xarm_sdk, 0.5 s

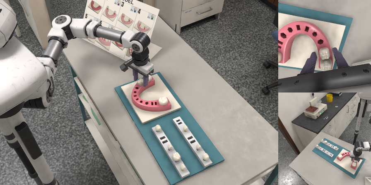R 669 -118 73, 0 0 -100, -9 100 0, 47. Base. Camera -6 -826 1121, 45 48 -76, 72 -70 -1
arm.set_servo_cartesian([668.7, -118.5, 73.4, -179.9, 0.1, -175.1])
arm.set_gripper_position(362)
base.move(0.0, 0.0, 0.0)

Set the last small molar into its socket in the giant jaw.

arm.set_servo_cartesian([642.6, -178.1, 103.7, -179.8, 0.1, -166.7])
